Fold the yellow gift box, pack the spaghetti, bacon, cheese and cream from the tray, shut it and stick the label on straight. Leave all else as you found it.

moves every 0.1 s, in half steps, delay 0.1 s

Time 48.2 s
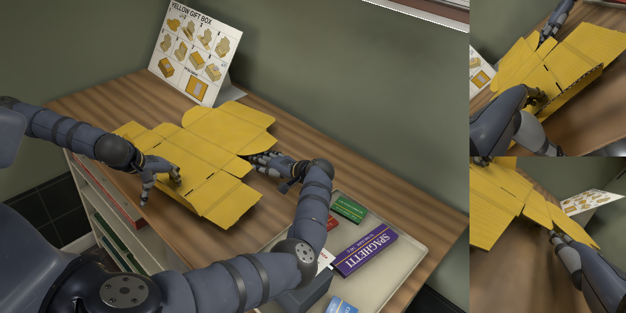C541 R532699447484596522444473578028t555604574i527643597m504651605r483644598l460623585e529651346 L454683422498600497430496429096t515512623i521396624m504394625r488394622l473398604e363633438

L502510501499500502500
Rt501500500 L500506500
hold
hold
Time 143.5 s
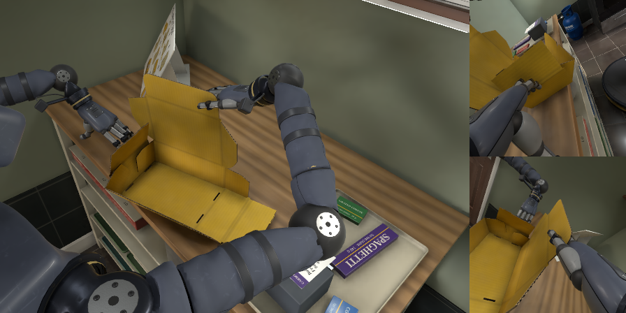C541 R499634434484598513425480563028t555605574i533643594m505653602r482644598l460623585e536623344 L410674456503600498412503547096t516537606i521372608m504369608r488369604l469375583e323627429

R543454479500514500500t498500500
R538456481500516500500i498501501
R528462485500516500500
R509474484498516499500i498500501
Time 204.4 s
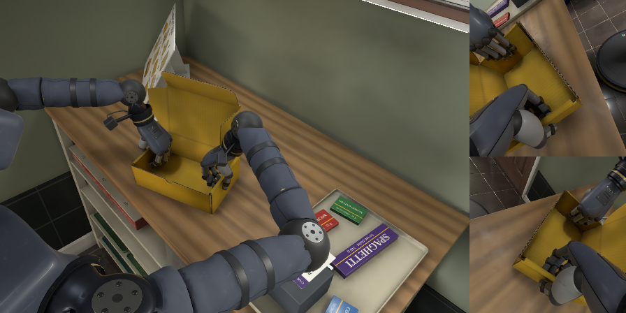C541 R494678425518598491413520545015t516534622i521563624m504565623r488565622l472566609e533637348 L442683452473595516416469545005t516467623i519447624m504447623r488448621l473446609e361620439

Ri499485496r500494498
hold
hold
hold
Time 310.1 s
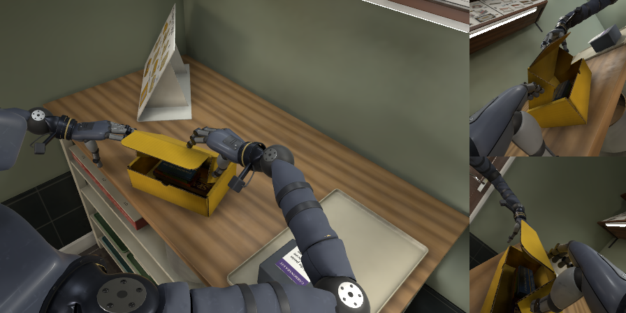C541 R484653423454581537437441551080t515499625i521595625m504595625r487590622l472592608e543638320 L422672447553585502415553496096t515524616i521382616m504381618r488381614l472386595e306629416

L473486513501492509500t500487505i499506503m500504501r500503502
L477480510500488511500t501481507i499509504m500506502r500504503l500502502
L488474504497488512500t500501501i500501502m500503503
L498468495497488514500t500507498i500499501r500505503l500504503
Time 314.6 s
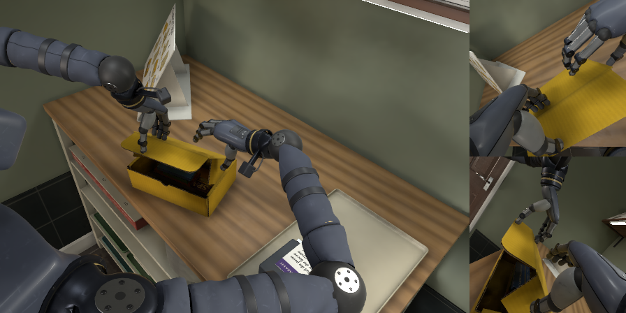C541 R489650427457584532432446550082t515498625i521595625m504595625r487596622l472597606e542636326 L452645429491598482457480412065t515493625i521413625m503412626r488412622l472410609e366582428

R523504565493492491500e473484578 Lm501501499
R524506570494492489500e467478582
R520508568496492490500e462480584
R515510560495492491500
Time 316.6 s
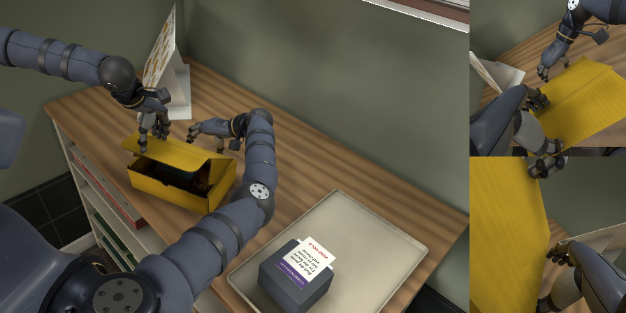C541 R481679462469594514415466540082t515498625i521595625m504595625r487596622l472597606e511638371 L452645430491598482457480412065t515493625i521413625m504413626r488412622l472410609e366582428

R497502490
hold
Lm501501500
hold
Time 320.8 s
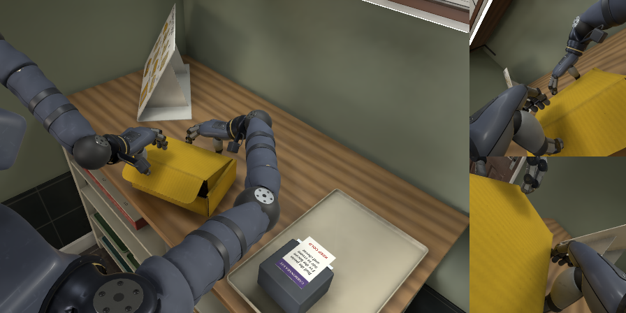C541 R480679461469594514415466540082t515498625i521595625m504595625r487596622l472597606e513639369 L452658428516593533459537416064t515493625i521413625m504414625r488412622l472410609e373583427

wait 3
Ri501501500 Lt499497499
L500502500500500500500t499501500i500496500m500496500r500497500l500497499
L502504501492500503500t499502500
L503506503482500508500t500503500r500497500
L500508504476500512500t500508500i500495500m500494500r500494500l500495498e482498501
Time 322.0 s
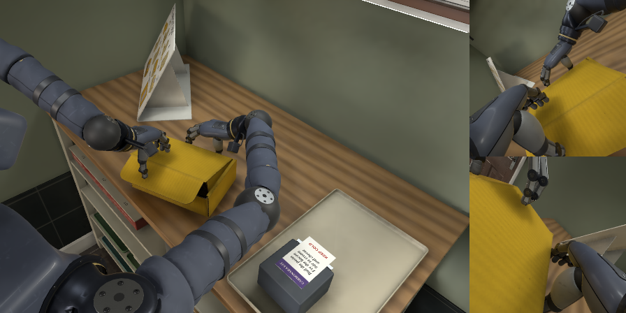C541 R480679461469594514415466540082t515498625i521595625m504595625r487596622l472597606e513640369 L452660429506599513457514411085t514504624i521404626m504404626r488404622l472403606e369584428

L496502488505502498500
Ri500499500 L493504484513500494500
L491504485516500491500t500499500
Ri500499500 L493506491516500493500
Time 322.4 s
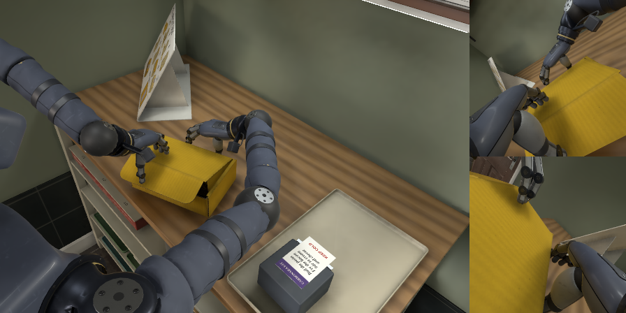C541 R480679461469594514415466540083t515498625i521596626m504595625r487596622l472597606e513639369 L451661426508598517457519412090t515508624i521402626m504403626r488402622l472402606e370583428

L497508497514500493500t500498501
Ri501499500 L500508500514500493500
L501510503514500493500t500497501e520504497
L501512503513500494500
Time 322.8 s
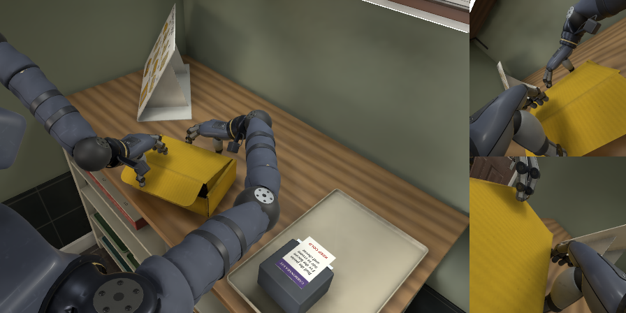C541 R480679461469594514415466540082t515498625i521595626m504595625r487596622l472597606e513639369 L450662426514595528458531415090t515508624i521402626m504403626r488402622l472402606e373585428

L502512505513500494500t500495501
L503510508513500494500
L504510506513500494500t499494501
Ri500499499 L504508506511500494500
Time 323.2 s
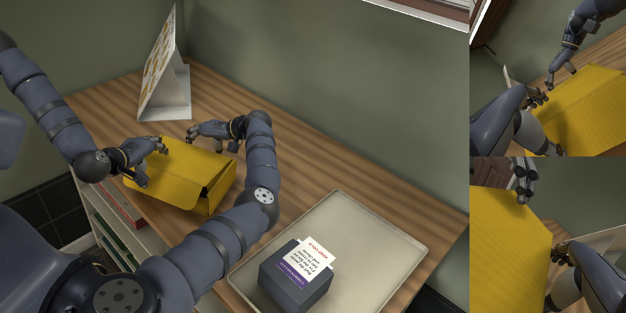C541 R480679461469594514415466540082t515498625i521595626m504595625r487596622l472597606e513639369 L451664427518591537460541418089t515507624i521402626m504403626r488402622l472402606e377586428

L503508508509500495500t500494501
L503506508508500497500
Ri501501500 L503502508t500495500
L502502505503500499500
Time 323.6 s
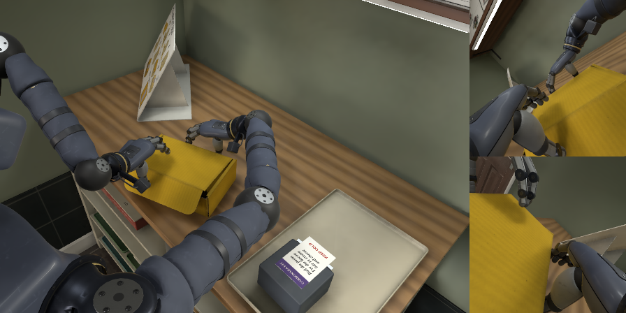C541 R480679461469594514415466540081t515498625i521594625m504595625r487596622l472597606e513639369 L452666429520588542461547421087t515505624i521402626m504403626r488402622l472402606e380588429

hold
Lt501495501
hold
Ri501501501
Lt501494501
hold
Ri501500500
hold
Lt501495501
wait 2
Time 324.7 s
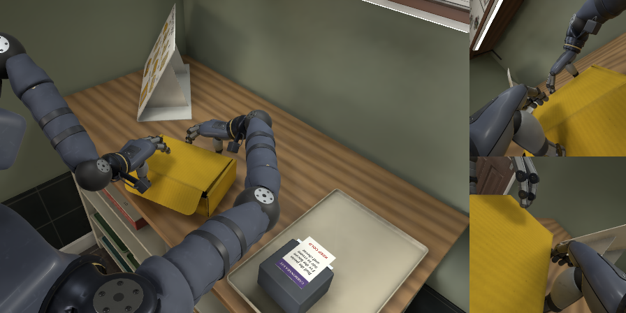C541 R480679461469594514415466540082t515498625i521596626m504595625r487596622l472597606e513639369 L452666429521588542461547421086t515503624i521402626m504403626r488402622l472402606e380589429

hold
hold
Lt501496501
hold
Ri501499500
Ri501499499 Lt501496501
hold
hold
Ri501501500
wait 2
Lt501497501
Ri501501501 L500500500
L498504495
L494508487
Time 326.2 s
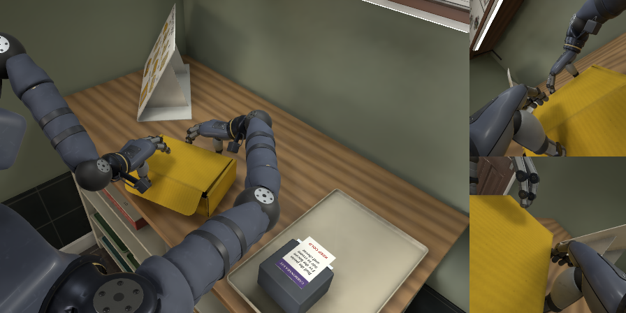C541 R480679461469594514415466540082t515498625i521595625m504595625r487596622l472597606e513639369 L452666429521588542461547421086t515504625i521402626m504403626r488402622l472402606e380589429

L491512484t500497500
L491516484503500499500e510520506
L493516486t500501499e509530510
L496516490t500503499e506530511
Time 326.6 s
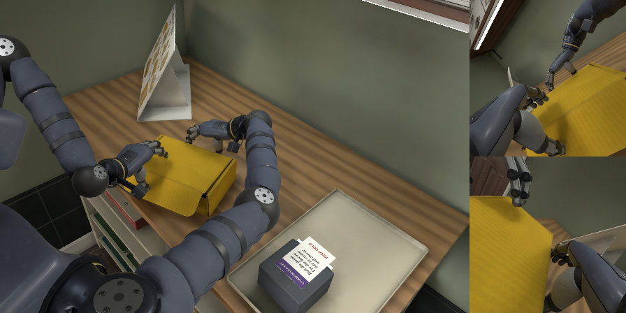C541 R480679461469594514415466540083t515498625i521596626m504595625r487596622l472597606e513640369 L450668426521588543461548421082t515500625i521402626m504403626r488402622l472402606e382591429

Ri500500499 L497514497503500497500t500504499
L501514503508500497500t500504499
Ri500500499 L503512508510500497500e511522504
L505512509508500497500t500503500e508528507
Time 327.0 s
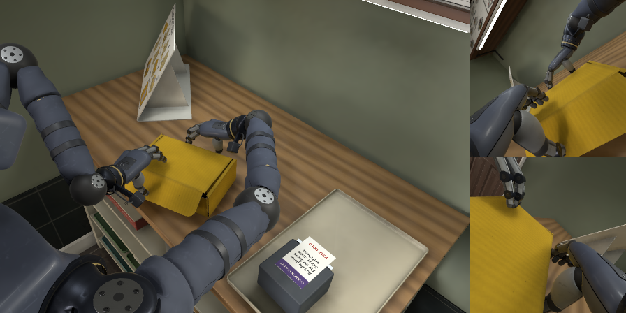C541 R480679461469594514415466540082t515498625i521595625m504595625r487596622l472597606e513639369 L450670425522586545462551423084t515502624i521402626m504403626r488402622l472402606e384596431

L504510512509500495500e503528508
L504508512509500495500t500502500e501526507
L504506512508500497500e502520505
Ri501501501 L506506513508500497500
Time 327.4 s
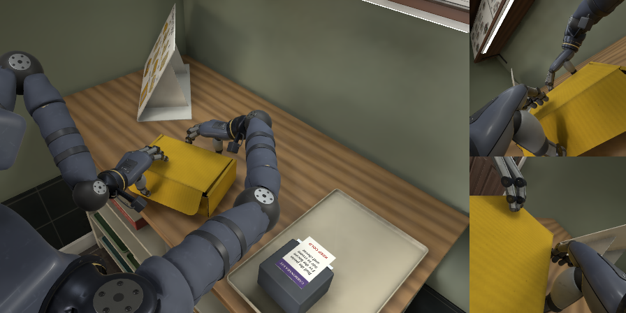C541 R480679461469594514415466540082t515498625i521595625m504595625r487596622l472597606e513640369 L451672427525583550464556426088t515505624i521402626m504403626r488402622l472402606e384601432

L505504515508500497500
L505502515507500499500t500497501
L504500512505498498500
Ri502499500 L504500512505498498500t500494502
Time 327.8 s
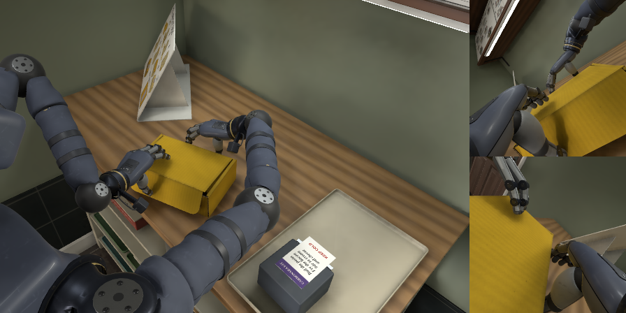C541 R480679461469594514415466540083t515498625i521596626m504595625r487596622l472597606e513639369 L452672429526580553464559428091t515509623i521402626m504403626r488402622l472402606e385602433

L503500510t499493502
Lt499491502
Lt499490502
Ri501499500 Lt499489501
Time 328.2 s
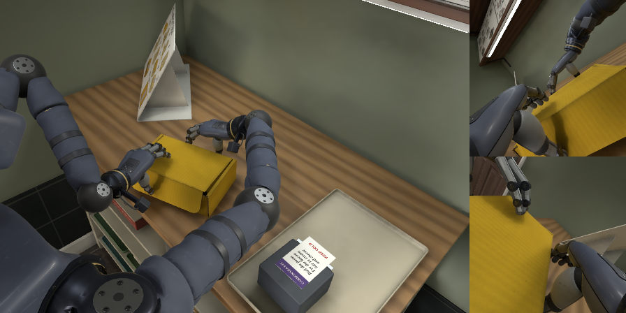C541 R480679461469594514415466540082t515498625i521596625m504595625r487596622l472597606e513639369 L452672430526579555465561429092t516509624i521402626m504403626r488402622l472402606e385603433

Lt499489501
L501498507t499489501
L503494508500502500500t499489501
Ri502500500 L503492508
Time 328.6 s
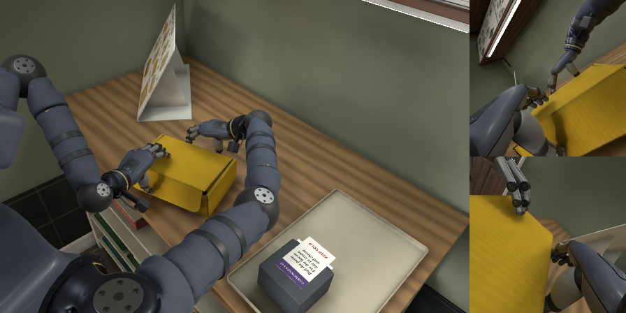C541 R480679461469594514415466540082t515498625i521595625m504595625r487596622l472597606e513639369 L452672430526579555465561429088t515506624i521402626m504403626r488402622l472402606e385603433

L503490508497500501500t499490502
L504490510497500501500
L504488510497500501500
L504486512495500502500
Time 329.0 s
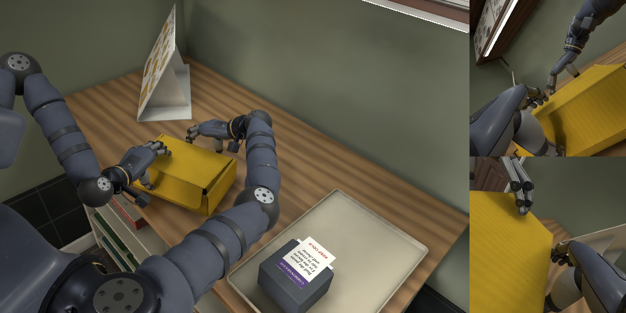C541 R480679461469594514415466540082t515498625i521595625m504595625r487596622l472597606e513639370 L453670431526581552464558427087t515504624i521402626m504403626r488402622l472402606e383601433

L504486512492500503500
L506486513492500503500t500491501e483478495
Ri503500500 L506486511492500503500
L505484509492500503500
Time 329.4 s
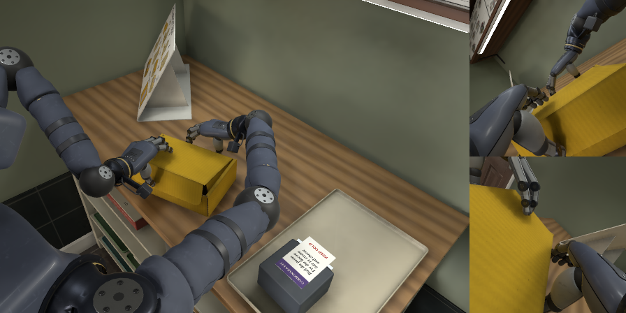C541 R480679461469594514415466540082t515498625i520595625m504595625r487596622l472597606e513639369 L453668433524585547462553424086t515504624i521402626m504403626r488402622l472402606e379598433

L505486509494500504500
L503492508
Ri503501500 Lt501491501
L501496503501500498500
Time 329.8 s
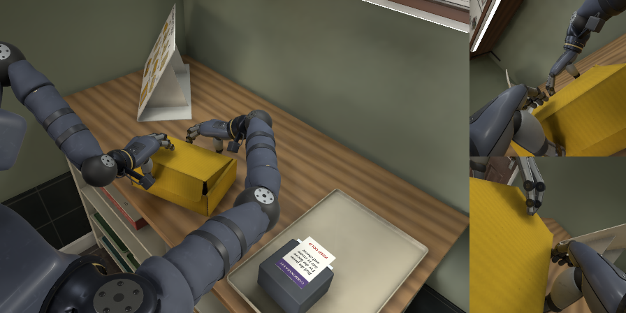C541 R480679461469594514415466540082t515498625i521595625m504595625r487596622l472597606e513640370 L454666433521588543460548422086t514504624i521402626m504403626r488402622l472402606e376595432

hold
Lt502491502
L502496505
L503494508497500501500
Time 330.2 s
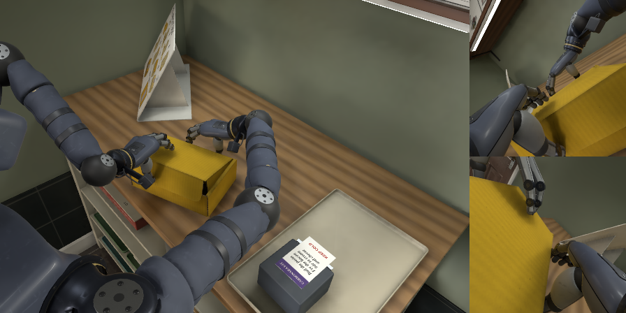C541 R480679461469594514415466541082t515498625i521595625m504595625r487596622l472597606e513640369 L454666433522588543460548422086t514503624i521402626m504403626r488402622l472402606e376595432

L503490508495498502500
L504488510492498503500
L504486510491500505500t502491501
L504486512491500505500
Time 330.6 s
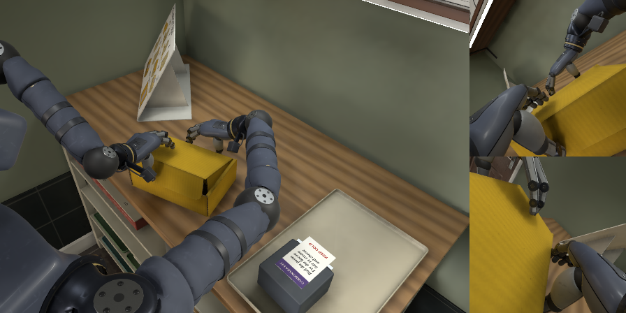C541 R480679461469594514415466541082t515498625i521595625m504595625r487596622l472597606e513640369 L454665434519591538459542419086t515504625i521402626m504403626r488402622l472402606e374594432

L506486513490500504500
L506488511490500504500
L506488511490500504500e491486496
L506490511490500504500
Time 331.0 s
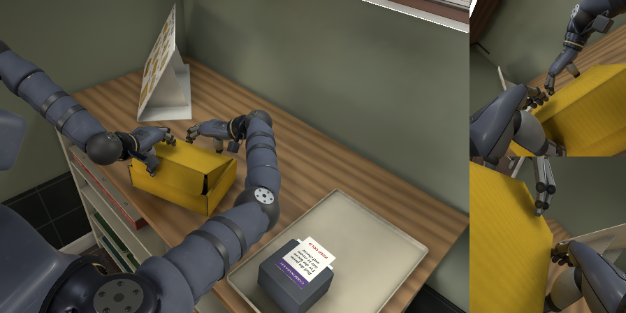C541 R480679461469594514415466541082t515498625i521595625m504595625r487596622l472597606e513640369 L455663436515594530457534416086t515504624i521402626m504403626r488402622l472402606e371592432

R497500497 L506490511490498504500t501491501
Ri502501501 L506492511492498503500
L505494509496500500500
hold
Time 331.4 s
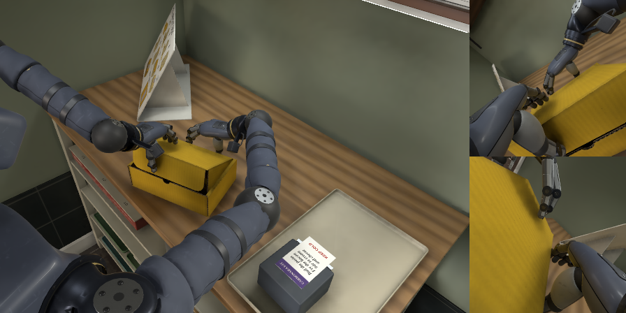C541 R480679461469594514415466541083t515498625i521596626m504595625r487596622l472597606e513639369 L456662437511597523457526414085t515502625i521402626m504403626r488402622l472402606e370590431

Ri502499500 L501498503500500500500
Lt501494501
hold
Ri502499500 L503498503t500495501
L502500505500500500500
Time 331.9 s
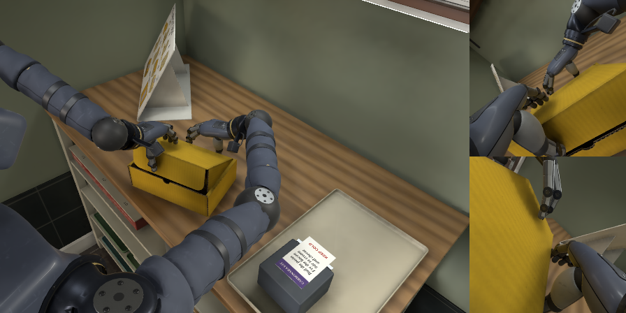C541 R480679461469594514415466540083t515498625i521596626m504595625r487596622l472597606e513639369 L456661437511597522457525413084t515502625i521402626m504403626r488402622l472402606e369590431

L504502506498500499500t500495501
L504504506498500499500
Ri503499500 L502506505t501495501
L501506503
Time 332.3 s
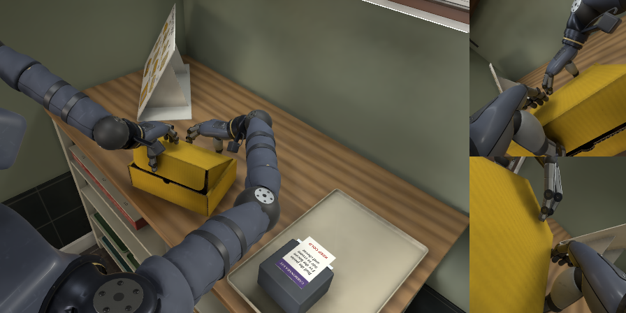C541 R480679461469594514415466540082t515498625i521595626m504595625r487596622l472597606e513639369 L456662438511597521456524413086t515504624i521402626m504403626r488402622l472402606e369591432

L499506502503500499500
L500506500
Ri503500500 L501506498505500498500
L501506498
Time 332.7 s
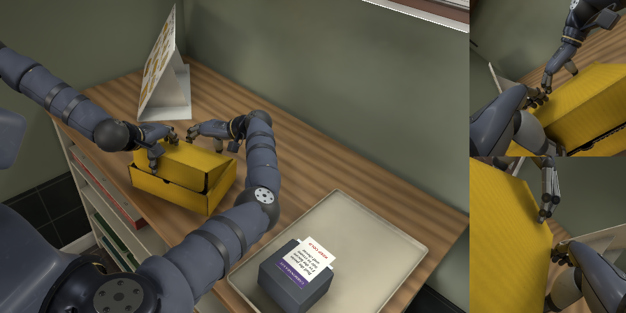C541 R480679461469594514415466540082t515498625i521595626m504595625r487596622l472597606e513639369 L456664438511597522456524413087t515504624i521402626m504403626r488402622l472402606e370592432

L500504500
L499502502503498499500
hold
hold
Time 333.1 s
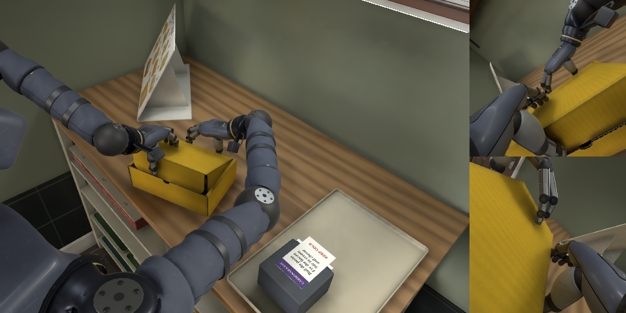C541 R480679461469594514415466541082t515498625i521595625m504595625r487596622l472597606e513639369 L456665438512596524457526414086t515504625i521402626m504403626r488402622l472402606e370592432

L500500500498500499500
Ri502500500 L500502500496500500500
L500504500495500502500
L499504497494500504500t500497501i500498500m500498500r500498500l500499499
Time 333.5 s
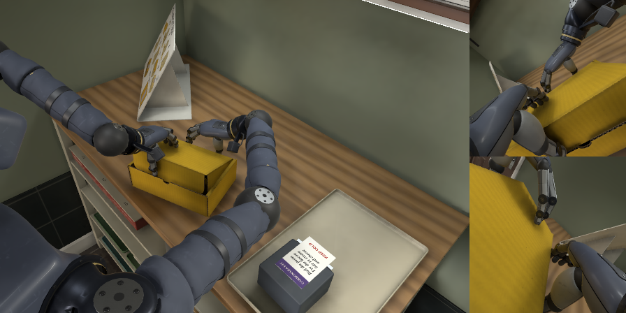C541 R480679461469594514415466540082t515498625i521595625m504595625r487596622l472597606e513639369 L456665437512597522457525413086t515504625i521402626m504403626r488402622l472402606e370593432

R498500499 L500502496491500505500e499492497
R499500502i502501500 L498502495490500504500t500500501i500496500m500496500r500495500l500496498e497492497
R500500504 L497504492490500504500t500502500m500496500
R502502505 L495504491487500506500t500506499i500496499m500495500r500496500l500494497
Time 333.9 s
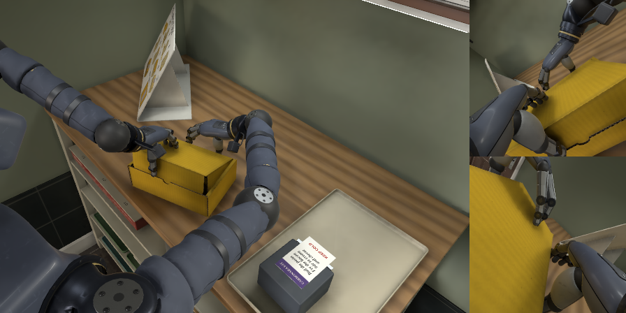C541 R480679461469594514415466540082t515498625i522595625m504595625r487596622l472597606e513639370 L455665436509598517456519412089t515503625i521398625m504399625r488400622l472403606e370592432

R503500508 L495504491487500506500t500508498i500496498m500494500r500495499l500496497
R503498508i500500499 L497506492490500504500t500507498i500496499m500495500l500497498
R504498506i498500500 L496506494491500505500t500506497i500493497m500495498r500495498l500496498
R502500505 L496506494491500505500t500504498m500496498l499495497
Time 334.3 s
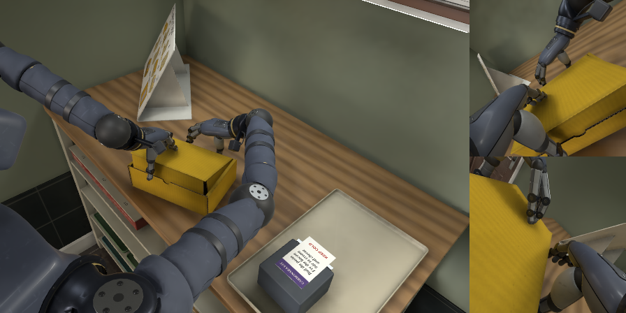C541 R481679463469594514415466540082t515498625i523595625m504595625r487596622l472597606e510639372 L454666434505599510456511411096t515511623i521393624m504391625r488394621l473398604e369592432

L497508497492500503500t500504498i500495497m500497498r500496498l499495497
L497510497492500503500t500502499i500500499r500498499l500497498
L497510497t500503499m500499499r500497499l500497498
L499508497t500502499
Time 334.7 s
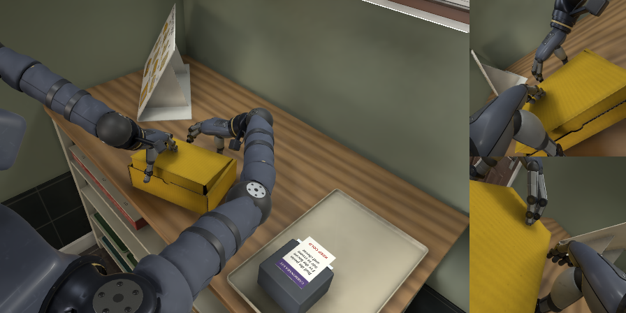C541 R481679463469594514415466540082t515498625i521596625m504595625r487596622l472597606e509639373 L454667433502600505456506411096t515516621i521387621m505385622r487389619l472392600e369592432

L498506499497500501500m499501500
Lm499502501
Li500501501m499503501
L500504500497500501500m499504502
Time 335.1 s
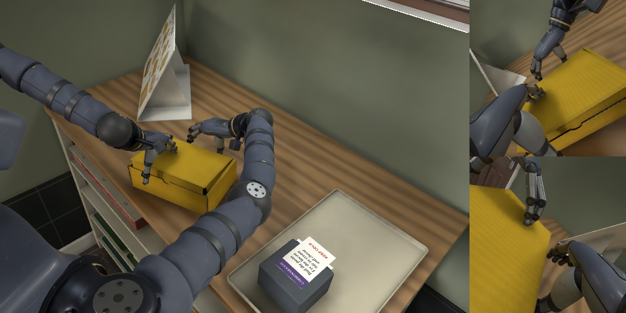C541 R481679463469594514415466540082t515498625i521596625m504595625r487596622l472597606e509639373 L453668433502600504455505411096t515518620i521388620m504384621r487387619l472390599e369593432

Li500502501m499505502
L500504500
L498506499m499505501
L498510499m499506501
